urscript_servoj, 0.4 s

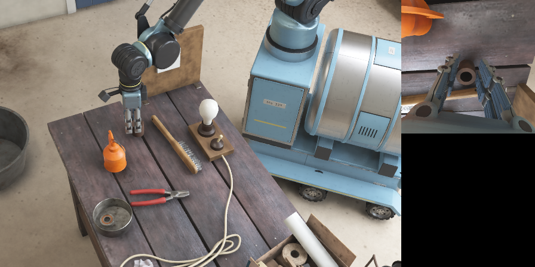R joints -58 39 132 -1 90 30, 649 627 54, 0 0 -100, 47 -88 0, 39. Camera 178 1655 1271, 16 -65 -75, -95 -30 6
servoj([-1.0130, 0.6728, 2.3018, -0.0135, 1.5629, 0.5232])
rq_move(171)

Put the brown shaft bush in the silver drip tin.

servoj([-1.0130, 0.6749, 2.3012, -0.0125, 1.5637, 0.5232])
rq_move(192)
